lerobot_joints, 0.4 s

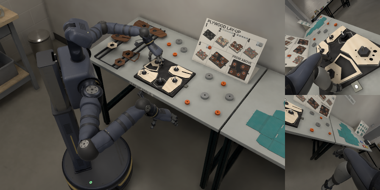R joints 82 107 -68 131 -95 66 -153, 382 -419 155, 0 0 -100, 100 0 0, 96, tips 15 -12 123, 21 106 124, 4 106 125, -13 107 122, -28 104 102. L joints 70 54 -71 98 90 -59 -19, 556 190 35, 0 -1 -100, -53 85 -1, 80, tips 15 1 124, 23 -95 125, 6 -95 125, -10 -42 56, -22 -42 51. Torso joints 626. Base. Camera 39 -1302 1351, 18 67 -72, 95 -31 -4
{"right_j1.pos": 82.1, "right_j2.pos": 107.0, "right_j3.pos": -67.6, "right_j4.pos": 130.8, "right_j5.pos": -94.7, "right_j6.pos": 66.3, "right_j7.pos": -152.7, "right_grip.pos": 100, "right_thumb_x.pos": 14.9, "right_thumb_y.pos": -12.1, "right_thumb_z.pos": 123.1, "right_index_x.pos": 21.1, "right_index_y.pos": 105.7, "right_index_z.pos": 124.2, "right_middle_x.pos": 4.0, "right_middle_y.pos": 106.3, "right_middle_z.pos": 125.3, "right_ring_x.pos": -12.5, "right_ring_y.pos": 106.7, "right_ring_z.pos": 121.6, "right_little_x.pos": -28.1, "right_little_y.pos": 104.4, "right_little_z.pos": 102.2, "left_j1.pos": 69.7, "left_j2.pos": 53.7, "left_j3.pos": -70.5, "left_j4.pos": 98.1, "left_j5.pos": 90.1, "left_j6.pos": -58.7, "left_j7.pos": -18.8, "left_grip.pos": 83, "left_thumb_x.pos": 14.9, "left_thumb_y.pos": 0.6, "left_thumb_z.pos": 124.3, "left_index_x.pos": 23.3, "left_index_y.pos": -94.5, "left_index_z.pos": 125.4, "left_middle_x.pos": 6.5, "left_middle_y.pos": -94.6, "left_middle_z.pos": 125.2, "left_ring_x.pos": -9.8, "left_ring_y.pos": -41.5, "left_ring_z.pos": 56.1, "left_little_x.pos": -21.8, "left_little_y.pos": -41.8, "left_little_z.pos": 50.8, "t1.pos": 625.7, "forward.pos": 0.0, "left.pos": 0.0, "turn_left.pos": 0.0}

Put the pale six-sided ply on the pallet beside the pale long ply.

{"right_j1.pos": 82.1, "right_j2.pos": 107.0, "right_j3.pos": -67.6, "right_j4.pos": 130.9, "right_j5.pos": -94.7, "right_j6.pos": 66.3, "right_j7.pos": -152.6, "right_grip.pos": 100, "right_thumb_x.pos": 14.9, "right_thumb_y.pos": -12.0, "right_thumb_z.pos": 123.1, "right_index_x.pos": 21.1, "right_index_y.pos": 105.6, "right_index_z.pos": 124.2, "right_middle_x.pos": 3.9, "right_middle_y.pos": 106.3, "right_middle_z.pos": 125.3, "right_ring_x.pos": -12.6, "right_ring_y.pos": 106.7, "right_ring_z.pos": 121.6, "right_little_x.pos": -28.2, "right_little_y.pos": 104.3, "right_little_z.pos": 102.2, "left_j1.pos": 73.2, "left_j2.pos": 61.0, "left_j3.pos": -66.2, "left_j4.pos": 101.9, "left_j5.pos": 98.3, "left_j6.pos": -65.7, "left_j7.pos": -23.8, "left_grip.pos": 92, "left_thumb_x.pos": 14.9, "left_thumb_y.pos": 5.0, "left_thumb_z.pos": 124.3, "left_index_x.pos": 23.3, "left_index_y.pos": -98.0, "left_index_z.pos": 125.4, "left_middle_x.pos": 6.5, "left_middle_y.pos": -98.1, "left_middle_z.pos": 125.2, "left_ring_x.pos": -9.8, "left_ring_y.pos": -40.4, "left_ring_z.pos": 64.0, "left_little_x.pos": -20.8, "left_little_y.pos": -39.1, "left_little_z.pos": 57.8, "t1.pos": 625.8, "forward.pos": 0.0, "left.pos": 0.0, "turn_left.pos": 0.0}
